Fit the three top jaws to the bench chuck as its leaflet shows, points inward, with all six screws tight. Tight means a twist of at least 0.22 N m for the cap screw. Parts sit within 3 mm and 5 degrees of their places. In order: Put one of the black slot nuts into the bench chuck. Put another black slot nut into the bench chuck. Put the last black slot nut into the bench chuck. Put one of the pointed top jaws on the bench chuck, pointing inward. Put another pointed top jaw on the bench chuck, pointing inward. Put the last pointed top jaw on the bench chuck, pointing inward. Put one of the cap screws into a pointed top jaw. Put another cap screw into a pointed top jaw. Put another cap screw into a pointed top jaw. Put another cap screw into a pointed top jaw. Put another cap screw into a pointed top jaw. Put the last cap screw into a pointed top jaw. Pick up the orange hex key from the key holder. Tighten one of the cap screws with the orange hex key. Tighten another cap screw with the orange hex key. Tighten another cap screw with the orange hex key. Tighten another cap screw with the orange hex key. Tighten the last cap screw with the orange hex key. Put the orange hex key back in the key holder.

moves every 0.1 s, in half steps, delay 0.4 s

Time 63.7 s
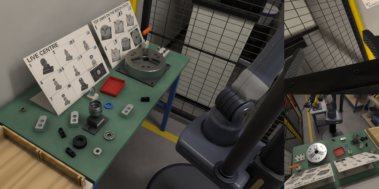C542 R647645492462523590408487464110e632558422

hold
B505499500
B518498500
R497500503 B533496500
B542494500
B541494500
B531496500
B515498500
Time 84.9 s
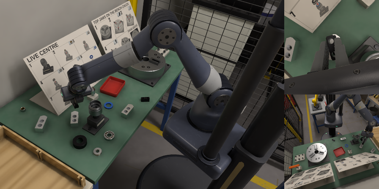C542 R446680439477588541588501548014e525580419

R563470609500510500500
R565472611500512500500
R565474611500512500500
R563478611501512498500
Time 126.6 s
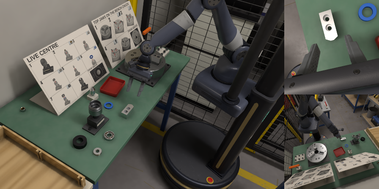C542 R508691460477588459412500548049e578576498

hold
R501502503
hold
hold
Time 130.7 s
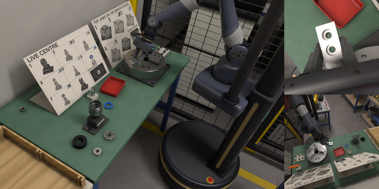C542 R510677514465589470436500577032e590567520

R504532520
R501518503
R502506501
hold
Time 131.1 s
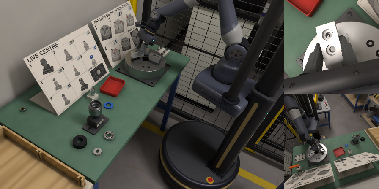C542 R512680539460588474447501585032e590569531

hold
R503498499
hold
hold
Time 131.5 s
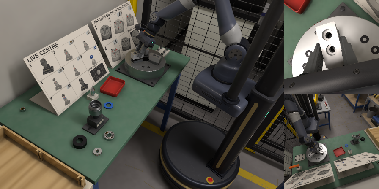C542 R512685541460588475449501586032e588571533

hold
R504504501
R504510501501500503500
R502510501
R503506499
R502504501
R502502501
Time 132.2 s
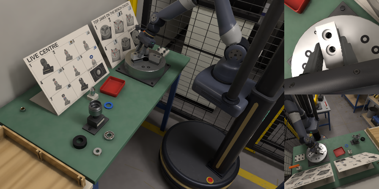C542 R513686541459588475449501586032e588571533

hold
hold
R502498501
hold
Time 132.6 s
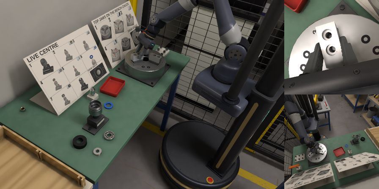C542 R512688541459588476449500586032e586572534

hold
hold
R502498501500500500512
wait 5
R503480499
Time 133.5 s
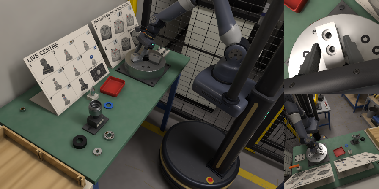C542 R512688541459588476449500586044e586572534

R506458502500502500497
R518440516498510493500
R535434535497520484500
R561454560495536475496
R581484581496550467491
R590506590497558465500
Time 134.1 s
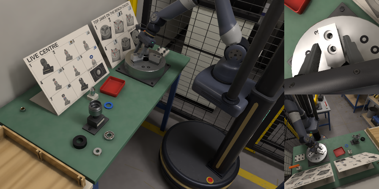C542 R513684541459588476450500586044e589570533

R592520591498560466495
R589534590502558467500
R584546584505556470497
R578562578509552473500
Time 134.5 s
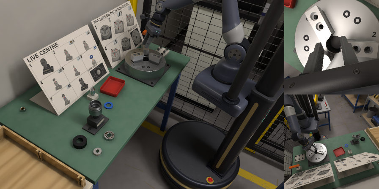C542 R525674554469594483475510596032e599565533

R570576569509548478500
R553584551507536484500
R532580529505520491500
R517558514504510495500
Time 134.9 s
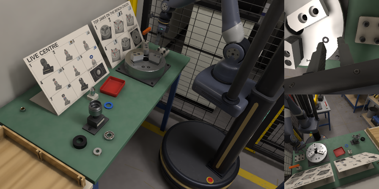C542 R544681573487599493521510597024e600566540

R507534504501504498497
R503516499500500500497
R503506499
hold
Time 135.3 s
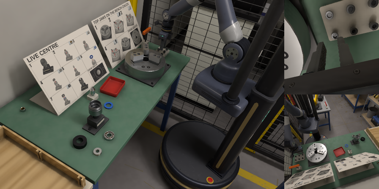C542 R555698585498600500547501588024e595574550

hold
hold
hold
R501500498
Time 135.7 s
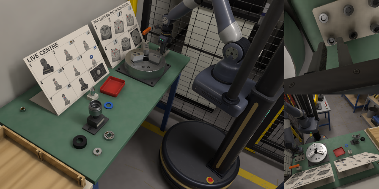C542 R556703586499600500549500587021e593577552

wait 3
R502510501
R502518501
R502516501
hold
R503502499
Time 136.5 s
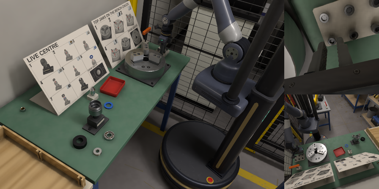C542 R556703585499600500549500587021e593577552

R501500498500502500489
hold
hold
hold
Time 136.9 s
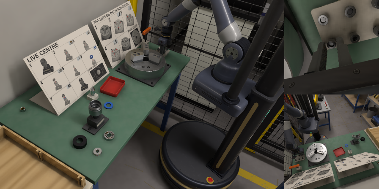C542 R556706586499600500549500587021e591578554

hold
R502498501502500501496
hold
hold
R503478499
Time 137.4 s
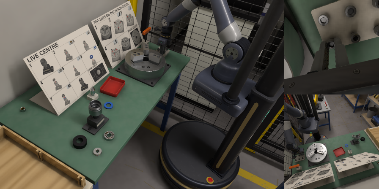C542 R556707585500600500550500587014e591579554

R501454496
R496430480
R490416461
R484410438
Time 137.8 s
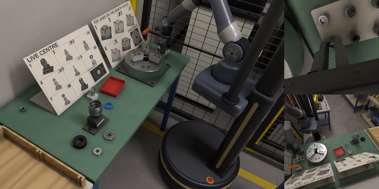C542 R556706585499600501550500587014e591578554

R482414420
R479422409
R477432404
R474442399
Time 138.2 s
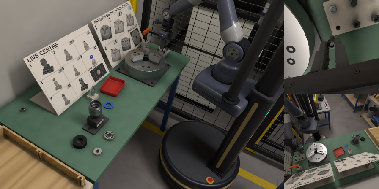C542 R554690579499600501550499587014e597570545

R473452395
R477484408
R482512427
R489524456
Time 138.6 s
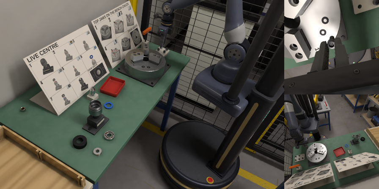C542 R549674559499600501550499587014e605561530

R497522482
R501514498
R502506501
R502502501
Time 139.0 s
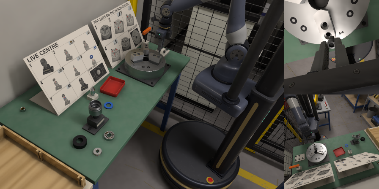C542 R544672541499600501550499587014e606559521

hold
R502500501
hold
hold
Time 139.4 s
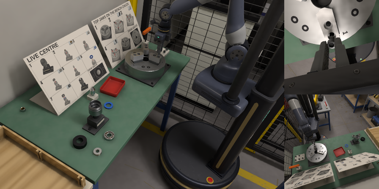C542 R544675540499600501550500587014e604560521

hold
hold
R501500503
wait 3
R503508499
R503520499498498499500
R503526499
R502528501
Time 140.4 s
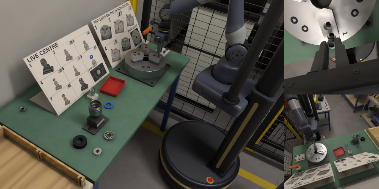C542 R544675540499600501550500587014e604560521

R502524501
R502516501
R502510501
hold
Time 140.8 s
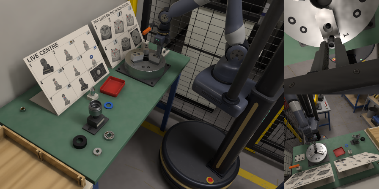C542 R544680540500600500549500587014e601561522

R502500501
hold
hold
R502500501500500500510
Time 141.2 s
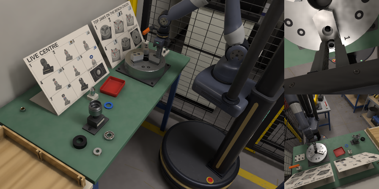C542 R544683540500600500549500587014e598563523

R502500501500500500508
hold
hold
hold
hold
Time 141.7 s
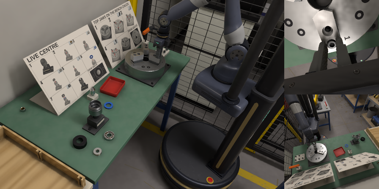C542 R544683540500600500549500587022e598563523

R501480504
R502464513
R505468548
R506482584
R506502605
R507520609
R508536612
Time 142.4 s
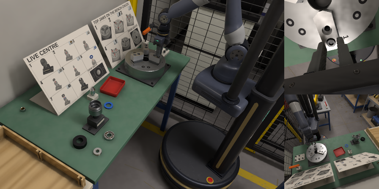C542 R544679541500600500549500587022e601562523

R507546607502500501500
R506558603
R508566593
R506570571
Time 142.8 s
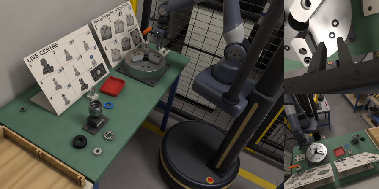C542 R545679562500600499549501587022e599564532

R504566546
R501546521
R502528507
R501512503
